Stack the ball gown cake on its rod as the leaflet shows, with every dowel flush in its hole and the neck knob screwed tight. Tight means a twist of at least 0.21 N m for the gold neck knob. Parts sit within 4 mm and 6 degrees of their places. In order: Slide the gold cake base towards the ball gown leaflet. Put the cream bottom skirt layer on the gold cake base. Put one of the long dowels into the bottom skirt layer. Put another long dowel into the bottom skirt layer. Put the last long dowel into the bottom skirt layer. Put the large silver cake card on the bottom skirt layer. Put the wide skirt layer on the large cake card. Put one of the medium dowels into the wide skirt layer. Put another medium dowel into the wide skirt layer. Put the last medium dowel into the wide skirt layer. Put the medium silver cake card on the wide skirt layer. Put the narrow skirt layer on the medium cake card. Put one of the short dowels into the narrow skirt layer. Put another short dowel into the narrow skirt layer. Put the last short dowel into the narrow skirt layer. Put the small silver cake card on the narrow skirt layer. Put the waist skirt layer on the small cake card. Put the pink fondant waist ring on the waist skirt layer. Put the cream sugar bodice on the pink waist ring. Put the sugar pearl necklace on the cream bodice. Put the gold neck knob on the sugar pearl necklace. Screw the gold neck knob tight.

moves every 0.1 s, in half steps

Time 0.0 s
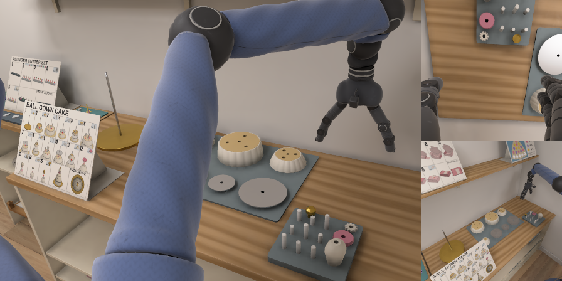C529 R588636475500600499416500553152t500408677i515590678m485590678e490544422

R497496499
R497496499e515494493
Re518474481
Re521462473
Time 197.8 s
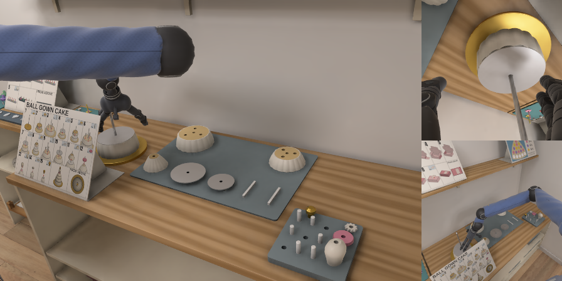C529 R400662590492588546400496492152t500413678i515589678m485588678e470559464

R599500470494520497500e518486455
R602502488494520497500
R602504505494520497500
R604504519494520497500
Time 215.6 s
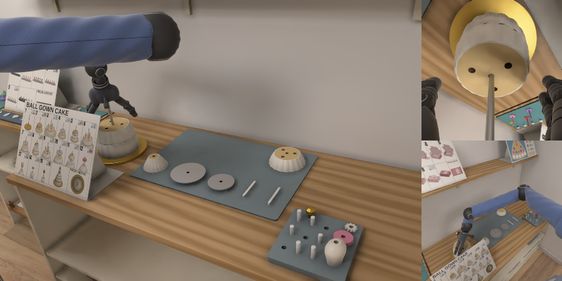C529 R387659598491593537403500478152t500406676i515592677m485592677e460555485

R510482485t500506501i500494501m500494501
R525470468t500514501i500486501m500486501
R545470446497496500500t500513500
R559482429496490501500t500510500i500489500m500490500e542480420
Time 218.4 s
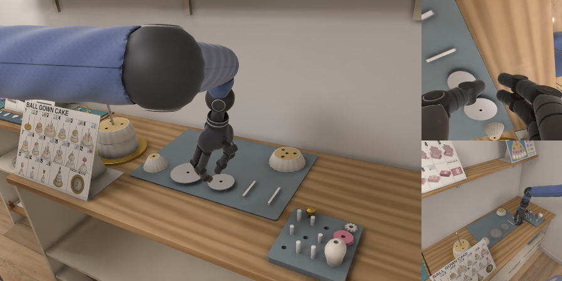C529 R489661487483597517417495445020t500478676i515520678m485520678e477539376

R572506422497494497500
R572506422496494499500i500501500m500501500
R569508422496492499500
R569508422494492497500
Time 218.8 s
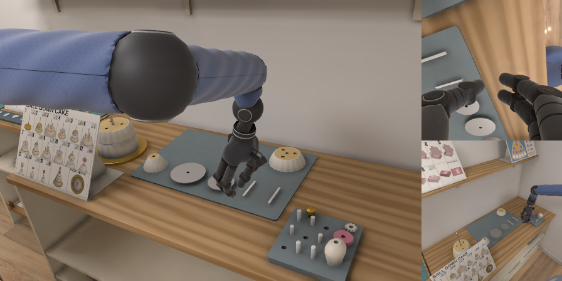C529 R505664470482597514420494440021t500477676i515521678m485521678e474539368

R569508422494494497500
R571510423496494496500
R572512422496492496500e503498500
R571512421496492499500
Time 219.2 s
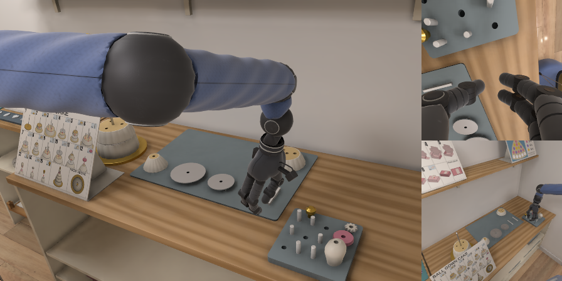C529 R521667454483598511423494436022t500477676i515521678m485521678e473539365

R573512421494490497500
R571516421496490496500
R566522425496494496500
R561526430497496497500
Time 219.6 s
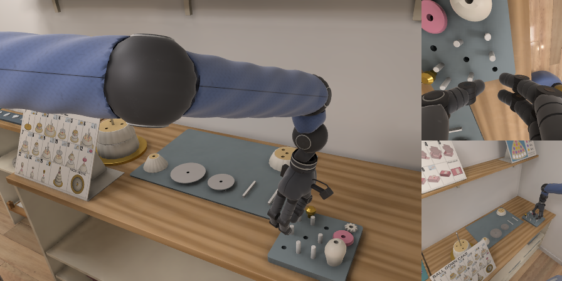C529 R535670438483598508427493432022t500477676i515521678m485521678e474540366

R543530450
R526530469
R509518486
hold
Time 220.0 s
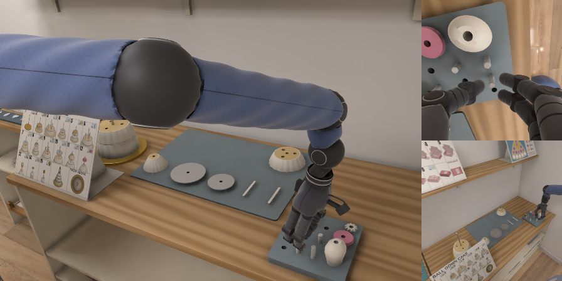C529 R542677431483598507427493432022t500477676i515521678m485521678e474542369

hold
hold
hold
R496510499
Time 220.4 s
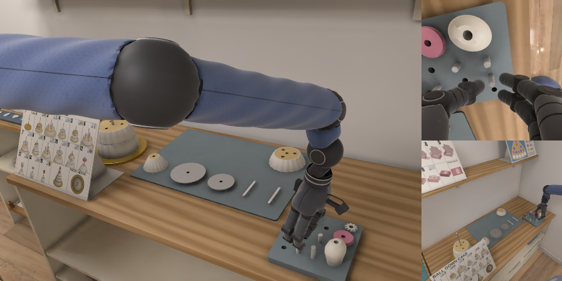C529 R542677431484598507427493432022t500477676i515521678m485521678e474542369

R496524499
R496526499
R496520499
R496508499
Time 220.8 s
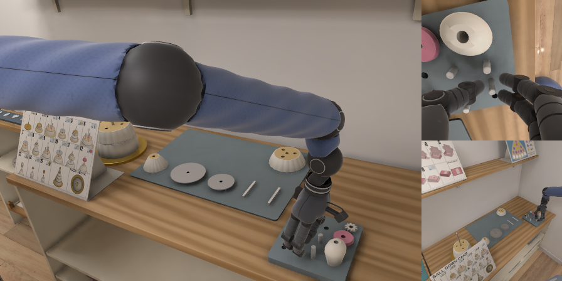C529 R542682431484598507427493432022t500477676i515521678m485521678e475544371

R496500499
hold
hold
Rt500505500i500495500m500494500
hold
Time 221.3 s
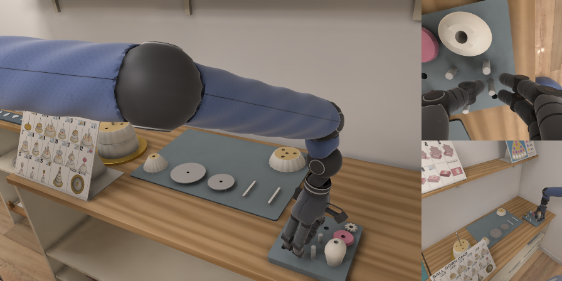C529 R542683430484598507427493432019t500478676i515520678m485520678e475544371

Rt500505500i500495500m500494500
Rt500505500i500495500m500495500
Rt500503499i500497499m500497499
Rt500511495i500490496m500490496
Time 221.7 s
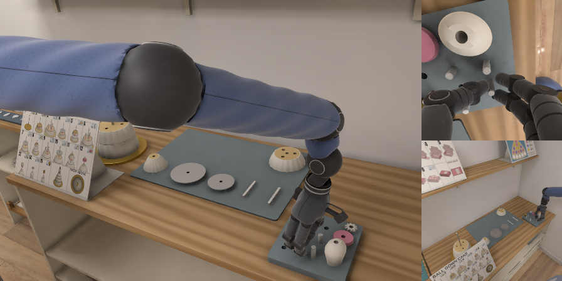C529 R542683430484598507427493432007t500485676i515514678m485514678e475544371

Rt500502499i500498499m500497499
Rt500506498i500496499m500493498
Rt500511496i500493498m500488496
Rt500514494i500491496m500486494
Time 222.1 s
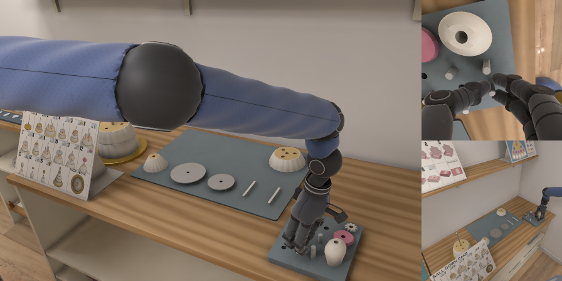C529 R542683430484598507427493432002t500487675i515509676m485513678e475544371

Rt500512495i500494498m500487495
Rt500508497i500499500m500489496
Rt500505498i500502501m500491496
Rt500503499i500504501m500492497
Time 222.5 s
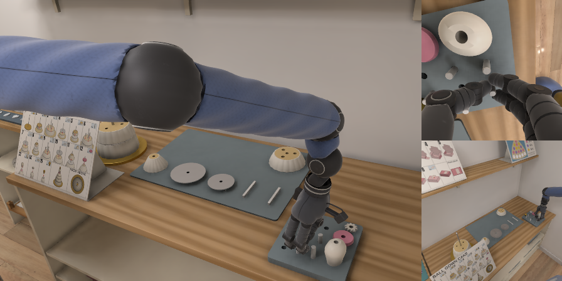C529 R542683431484598507427493432000t500488675i515504674m485513678e475544371

Rt500502500i500505502m500494498
Rt500501500i500504502m500495498
R496490499t500501500i500503502
R496482499t500501500i500503501m500496499
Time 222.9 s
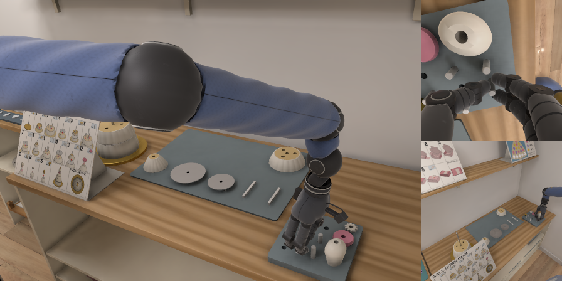C529 R542683430484598507427493432002t500487676i515508676m485513678e475544370

R497474500t500500499e505494511
R496470501m500497499
R496468501t500500499i500501501
R497468500t500502500m500497499
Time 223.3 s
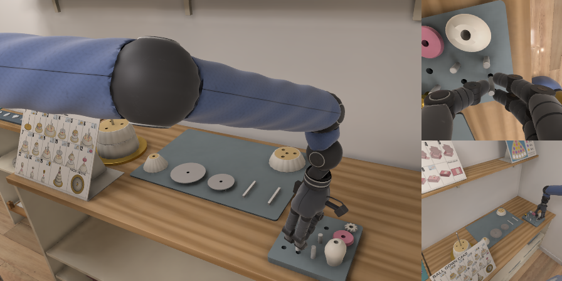C529 R542677431484599507427493432004t500485676i515511677m485513678e474541368

R499474499t500505499i500498499m500495498
Rt500507498i500496498m500493498
R496494499t500505498i500497499m500494498
Rt500503499i500499500m500495498
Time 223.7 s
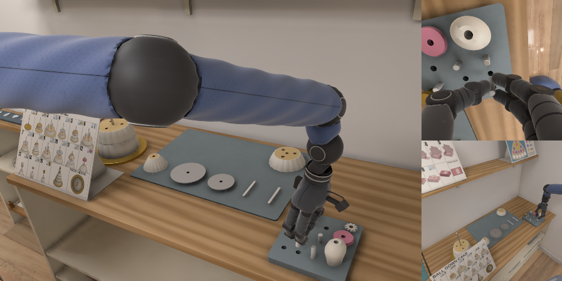C529 R542674431484598507427493432001t500487676i515509676m485513678e474541368

Rt500501500i500501501
R496486501i500502501m500496499
R493470504t500501500i500502501m500497499
R478462518500502500500t500501499i500502500
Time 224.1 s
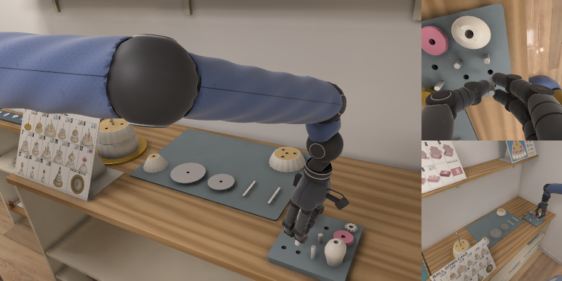C529 R542672431484599507427493432003t500486677i515510677m485513679e474540366

R458468538500506500500t500500499i500502500
R440476556500510500500
R428480570500512500500t500501500m500498499
R422480575500512500500t500503499i500499500m500497499
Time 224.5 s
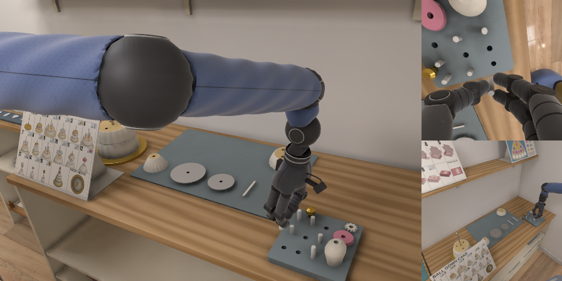C529 R531667442485599508423494437005t500485676i515512677m485512678e472539363

R420482578500512503500t500506498i500497499m500495498
R420482578501512501500e508496517
R420482578501512501500t500504499e510494521
R420482575501512501500t500502499i500501500m500496498
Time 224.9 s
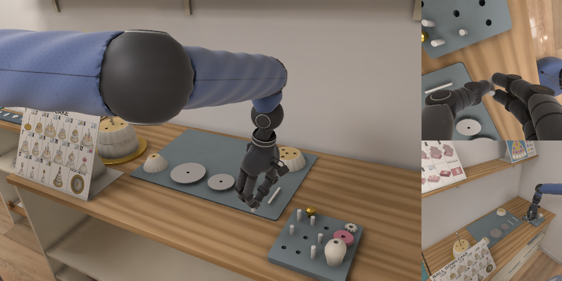C529 R514663459486599509418493444002t500487676i515509677m485513678e473538365

R420484575501510501500t500501500m500496499
R421484577501510501500i500502501m500497499
R420484578501510501500t500501500
R420484578501510501500
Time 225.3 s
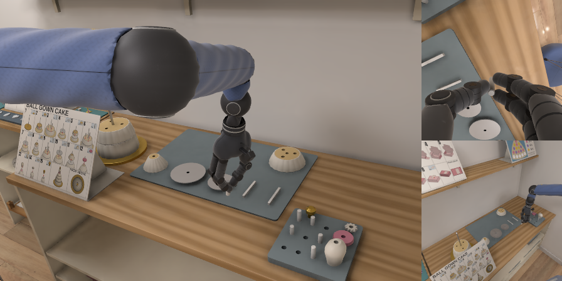C529 R497661475487599510413493451004t500486677i515511677m485513678e475538371

R421484577501510501500m500498499
R421484577501510501500i500501500e513500548
R418484576501508501500t500501499e515500555
R420484578501508501500e513502557
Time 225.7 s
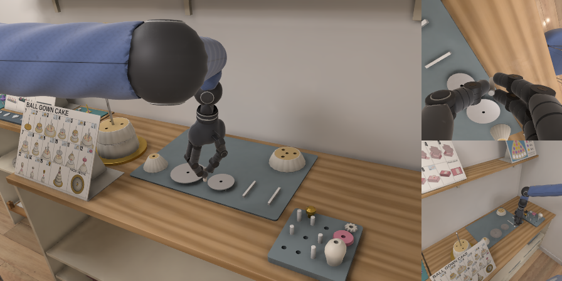C529 R481658492487599511410493457004t500485677i515512678m485513678e478539381

R420484575501510501500e515502564
R421484577501510501500t500502499i500499500m500497499
R420486575500510500500t500505498i500497499m500495498
R420486575500510500500t500506498m500494498
